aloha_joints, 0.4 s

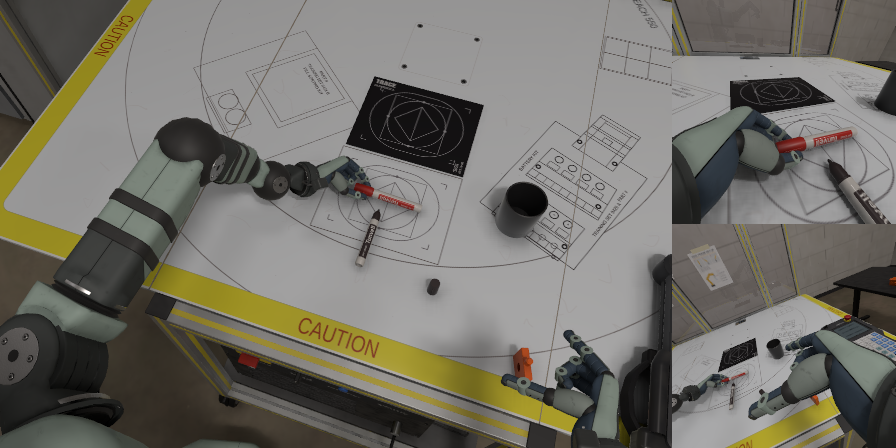R joints 135 29 33 94 -14 -18 21, 578 -22 316, -17 88 -45, 98 13 -12, 61, tips 13 -11 103, 13 89 104, 5 37 63, -8 34 55. L joints 105 36 -17 78 -44 27 28, 598 429 14, 56 -56 -61, -71 -71 0, 7, tips 14 -25 104, 13 -52 105, 6 -37 53, -9 -36 47. Torso joints 692. Camera 294 -71 944, 21 43 -88, 90 -43 0
[1.827, 0.624, -0.295, 1.362, -0.773, 0.468, 0.481, 0.09, 0.014, -0.025, 0.104, 0.013, -0.052, 0.105, 0.006, -0.037, 0.053, -0.009, -0.036, 0.047, 2.363, 0.511, 0.579, 1.636, -0.246, -0.310, 0.373, 0.75, 0.013, -0.011, 0.103, 0.013, 0.089, 0.104, 0.005, 0.037, 0.063, -0.008, 0.034, 0.055, 0.692]

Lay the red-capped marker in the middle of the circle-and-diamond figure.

[1.814, 0.624, -0.288, 1.354, -0.773, 0.471, 0.482, 0.10, 0.014, -0.024, 0.104, 0.013, -0.053, 0.105, 0.006, -0.038, 0.052, -0.009, -0.036, 0.047, 2.363, 0.511, 0.579, 1.636, -0.246, -0.310, 0.373, 0.75, 0.013, -0.010, 0.103, 0.014, 0.089, 0.104, 0.005, 0.037, 0.063, -0.009, 0.034, 0.056, 0.692]
